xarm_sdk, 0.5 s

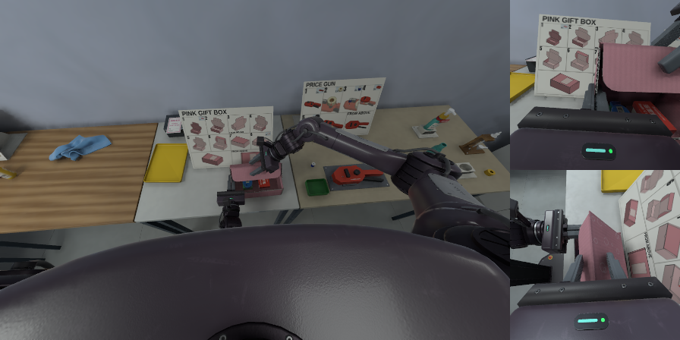R 462 -23 180, -1 65 -76, 100 1 0, 44. L 452 73 118, 100 -1 -5, -2 -100 -3, 2. Base. Camera 119 -6 798, 47 -4 -88, -8 -100 0
right.set_servo_cartesian([461.9, -23.4, 180.4, -179.9, -40.2, 90.6])
right.set_gripper_position(340)
left.set_servo_cartesian([452.0, 72.5, 118.5, -154.7, -86.6, -26.2])
left.set_gripper_position(17)
base.move(0.0, 0.0, 0.0)

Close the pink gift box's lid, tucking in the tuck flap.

right.set_servo_cartesian([461.6, -23.8, 179.8, -179.7, -40.1, 90.5])
right.set_gripper_position(325)
left.set_servo_cartesian([451.0, 73.4, 117.9, -162.6, -86.6, -18.8])
left.set_gripper_position(126)
base.move(0.1, 0.1, 0.0)
